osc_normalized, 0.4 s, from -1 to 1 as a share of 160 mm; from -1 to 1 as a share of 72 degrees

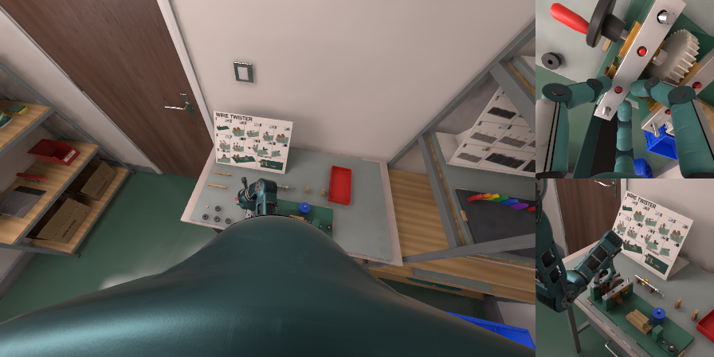R 386 98 115, -1 -1 -100, -13 -99 1, 25, tips 0 -26 152, 14 8 150, -17 10 152. Base. Camera 96 4 912, 50 3 -87, 7 -100 0

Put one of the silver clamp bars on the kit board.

[-0.002, 0.007, -0.048, 0.000, 0.000, 0.000, 0.86, 0.000, 0.000, 0.000, 0.014, -0.009, 0.006, -0.003, -0.006, -0.003, 0.000, 0.000, 0.000]
